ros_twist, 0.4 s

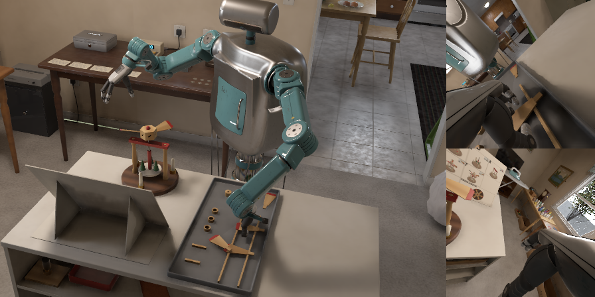R 484 -295 230, 0 0 -100, 100 0 0, 96, tips 15 -12 123, 21 106 124, 4 106 125. L 343 448 11, -2 -1 -100, 76 65 -2, 28, tips 16 -17 107, 16 -77 108, 6 -44 72. Base. Camera 1205 1465 1157, -50 -69 -53, -83 56 6

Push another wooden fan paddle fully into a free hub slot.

right_twist: {linear: {x: 0.000, y: 0.000, z: 0.000}, angular: {x: 0.00, y: 0.00, z: 0.00}}
right_gripper: {position: 0.096}
right_thumb: {thumb_x: 0.000, thumb_y: 0.000, thumb_z: 0.000}
right_index: {index_x: 0.000, index_y: 0.000, index_z: 0.000}
right_middle: {middle_x: 0.000, middle_y: 0.000, middle_z: 0.000}
left_twist: {linear: {x: 0.000, y: 0.000, z: 0.030}, angular: {x: 0.00, y: 0.00, z: 0.00}}
left_gripper: {position: 0.028}
left_thumb: {thumb_x: 0.000, thumb_y: 0.000, thumb_z: 0.000}
left_index: {index_x: 0.000, index_y: 0.000, index_z: 0.000}
left_middle: {middle_x: 0.000, middle_y: 0.000, middle_z: 0.002}
cmd_vel: {linear: {x: 0.000, y: 0.000}, angular: {z: 0.000}}
